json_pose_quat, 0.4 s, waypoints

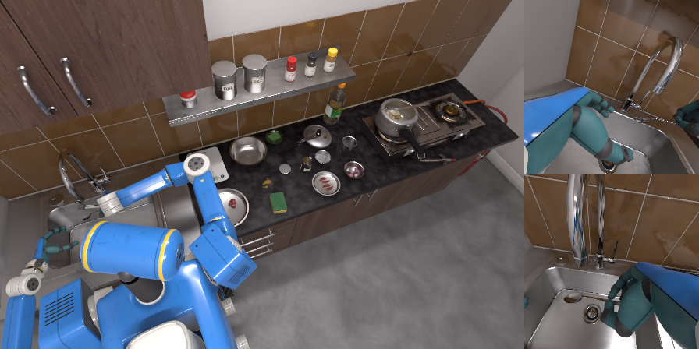R 524 156 983, 1 52 -85, 93 -31 -17, 0, tips 18 35 106, 19 53 108, 6 44 67. L 476 303 961, 37 -81 -45, -91 -42 0, 73, tips 15 -3 124, 21 -90 126, 4 -91 125. Base. Camera -228 -173 2105, 48 -25 -84, -42 -91 3
{"right": {"position": [0.524, 0.156, 0.983], "rotation": [0.219, -0.793, -0.545, -0.159], "gripper": 0.000, "thumb": [0.018, 0.035, 0.106], "index": [0.019, 0.053, 0.108], "middle": [0.006, 0.044, 0.067]}, "left": {"position": [0.476, 0.303, 0.961], "rotation": [0.282, 0.719, -0.459, 0.440], "gripper": 0.073, "thumb": [0.015, -0.003, 0.124], "index": [0.021, -0.090, 0.126], "middle": [0.004, -0.091, 0.125]}, "base": [0.000, 0.000, 0.000]}

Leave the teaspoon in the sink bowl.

{"right": {"position": [0.524, 0.156, 0.944], "thumb": [0.017, 0.037, 0.105], "index": [0.019, 0.049, 0.106]}, "left": {"position": [0.475, 0.303, 0.923]}}
